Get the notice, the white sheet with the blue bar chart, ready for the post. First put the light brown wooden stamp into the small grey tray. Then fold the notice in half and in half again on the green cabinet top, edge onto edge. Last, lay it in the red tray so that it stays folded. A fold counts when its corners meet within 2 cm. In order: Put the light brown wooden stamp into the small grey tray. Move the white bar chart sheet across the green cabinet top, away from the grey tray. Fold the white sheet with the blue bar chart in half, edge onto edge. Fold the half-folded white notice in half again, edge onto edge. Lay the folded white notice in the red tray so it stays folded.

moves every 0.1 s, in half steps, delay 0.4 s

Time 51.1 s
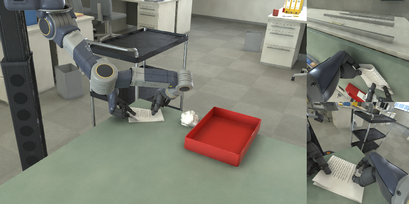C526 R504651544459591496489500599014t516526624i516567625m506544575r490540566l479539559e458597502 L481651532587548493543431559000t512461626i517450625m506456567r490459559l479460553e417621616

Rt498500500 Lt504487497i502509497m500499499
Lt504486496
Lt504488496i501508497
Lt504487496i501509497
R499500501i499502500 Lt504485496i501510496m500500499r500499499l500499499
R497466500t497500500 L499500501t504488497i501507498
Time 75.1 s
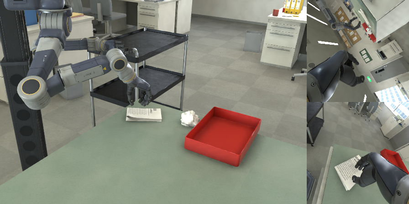C526 R486637536491599507586504551026t515526624i521567626m504567625r487568621l473570609e403606484 L472614641600499506494509599026t515481624i515425625m506456574r490460566l479461559e344622663

hold
hold
hold
Re497520511
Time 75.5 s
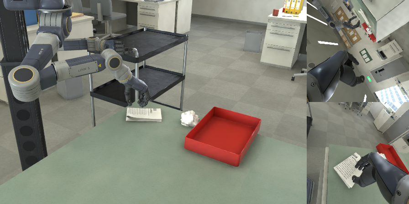C526 R485637534493599508592503540026t515526624i521567626m504568625r487568621l473570609e400594477 L472614641600499506494509599026t515481624i515425625m506456574r490460566l479461559e344622663

hold
Re498512507
hold
hold
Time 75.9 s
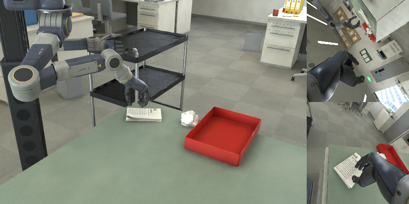C526 R485637535493599508592503540026t515526624i521567626m504568625r487568621l473570609e400594477 L472614641600499506494509599026t515481624i515425625m506456574r490460566l479461559e344622663

R486502499499510501500e504424463
R470506500498520504500e503380448
R462506500498524504500e498398466
R457506501500528503500e496420481
